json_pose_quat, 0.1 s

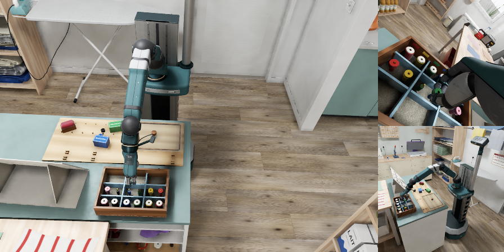R 764 4 95, 0 0 -100, 100 -1 0, 12, tips 16 32 125, 21 57 125, 4 59 126. Base. Camera 1401 212 1133, -68 0 -73, -5 100 6
{"arm": {"position": [0.764, 0.004, 0.095], "rotation": [0.001, -0.712, -0.703, 0.002], "gripper": 0.012, "thumb": [0.016, 0.032, 0.125], "index": [0.021, 0.057, 0.125], "middle": [0.004, 0.059, 0.126]}, "base": [0.000, 0.000, 0.000]}

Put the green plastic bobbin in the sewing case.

{"arm": {"position": [0.781, 0.025, 0.087], "rotation": [0.002, -0.703, -0.711, -0.002], "gripper": 0.000, "thumb": [0.016, 0.041, 0.122], "index": [0.020, 0.053, 0.124], "middle": [0.005, 0.053, 0.123]}}
